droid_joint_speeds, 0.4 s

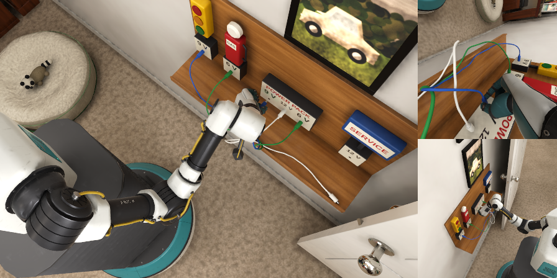R joints 26 12 105 34 -91 -103, 575 -246 106, 70 -22 -68, -3 94 -34, 1, tips 15 36 125, 16 60 126, 7 44 66, -10 42 59, -22 40 54. Torso joints 349. Base. Camera 201 -484 1105, 18 27 -95, 69 -72 -7

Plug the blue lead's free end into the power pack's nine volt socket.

[0.06, -0.04, -0.10, -0.05, 0.03, -0.03, 1.00, 0.000, 0.005, -0.002, 0.000, 0.000, 0.000, 0.000, 0.002, -0.001, 0.000, 0.000, 0.000, 0.000, 0.000, 0.000, 0.000, 0.000, 0.000, 0.000]
